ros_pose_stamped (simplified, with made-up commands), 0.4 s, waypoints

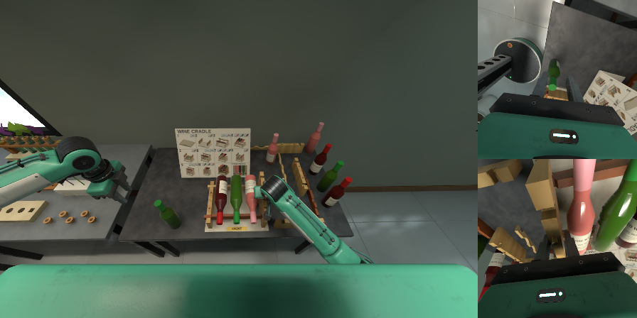R 486 -116 159, 39 1 -92, -2 100 0, 29. L 400 399 322, 0 0 -100, 99 10 0, 37. Base. Head 0 49. Camera 131 2 826, 65 0 -76, 0 -100 0
right_pose: {position: {x: 0.4856, y: -0.1155, z: 0.1591}, orientation: {x: -0.010, y: 0.980, z: 0.001, w: 0.197}}
right_gripper: {position: 0.0287}
left_pose: {position: {x: 0.4005, y: 0.3991, z: 0.3224}, orientation: {x: 0.670, y: 0.742, z: -0.001, w: 0.001}}
left_gripper: {position: 0.0375}
base: {forward: 0.0000, left: 0.0000, turn_left: 0.000}
head: {pan: -0.001, tilt: 0.860}

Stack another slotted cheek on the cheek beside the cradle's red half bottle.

right_pose: {position: {x: 0.4775, y: -0.1154, z: 0.1825}, orientation: {x: -0.010, y: 0.980, z: 0.001, w: 0.198}}
left_pose: {position: {x: 0.4003, y: 0.3991, z: 0.3226}, orientation: {x: 0.670, y: 0.742, z: -0.001, w: 0.001}}
base: {forward: -0.0001, left: -0.0001, turn_left: 0.000}
head: {pan: 0.001, tilt: 0.862}
